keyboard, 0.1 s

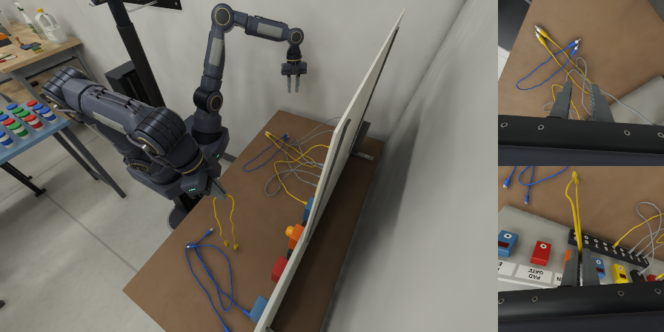R -101 473 318, 35 94 -2, 4 0 100, 3. L 177 595 989, 1 95 -30, 100 0 3, 25. Base. Camera 1652, -5 76 65, 100 6 0

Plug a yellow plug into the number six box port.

R> d1 f2 w5 x3
